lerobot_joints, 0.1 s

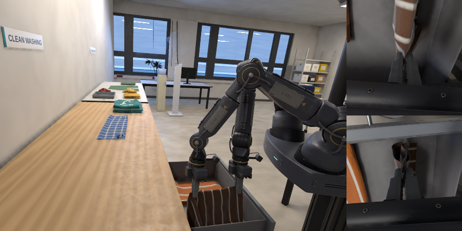R joints -36 74 1 102 -29 13 46, 326 111 789, -5 19 -98, -34 92 20, 5. L joints -23 74 -31 84 -2 33 34, 515 177 789, -2 21 -98, -34 92 20, 3. Torso joints 593. Base. Camera 555 871 1318, 10 -96 -28, -99 -13 7
{"right_j1.pos": -36.4, "right_j2.pos": 74.2, "right_j3.pos": 0.5, "right_j4.pos": 102.4, "right_j5.pos": -29.1, "right_j6.pos": 12.5, "right_j7.pos": 46.1, "right_grip.pos": 4, "left_j1.pos": -23.0, "left_j2.pos": 73.7, "left_j3.pos": -31.1, "left_j4.pos": 84.3, "left_j5.pos": -2.5, "left_j6.pos": 32.7, "left_j7.pos": 33.8, "left_grip.pos": 3, "t1.pos": 593.4, "forward.pos": 0.0, "left.pos": 0.0, "turn_left.pos": 0.0}

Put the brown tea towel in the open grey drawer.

{"right_j1.pos": -29.8, "right_j2.pos": 74.5, "right_j3.pos": 1.6, "right_j4.pos": 104.1, "right_j5.pos": -31.3, "right_j6.pos": 8.9, "right_j7.pos": 42.0, "right_grip.pos": 6, "left_j1.pos": -26.0, "left_j2.pos": 78.6, "left_j3.pos": -32.6, "left_j4.pos": 79.4, "left_j5.pos": -2.1, "left_j6.pos": 36.6, "left_j7.pos": 37.9, "left_grip.pos": 2, "t1.pos": 593.3, "forward.pos": 0.0, "left.pos": 0.0, "turn_left.pos": 0.0}
